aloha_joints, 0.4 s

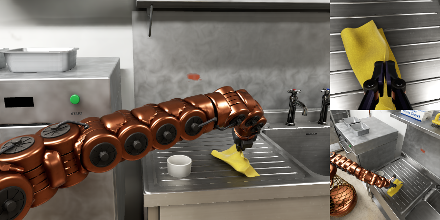R joints 40 27 15 1 31 24 -71, 578 -676 78, 66 -19 -72, -12 -98 15, 3. Torso joints 588. Camera -333 -302 481, 96 -11 -27, -11 -99 0
[0.692, 0.463, 0.265, 0.015, 0.544, 0.410, -1.241, 0.03, 0.588]

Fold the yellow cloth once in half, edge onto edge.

[0.690, 0.463, 0.269, 0.017, 0.558, 0.402, -1.252, 0.05, 0.588]
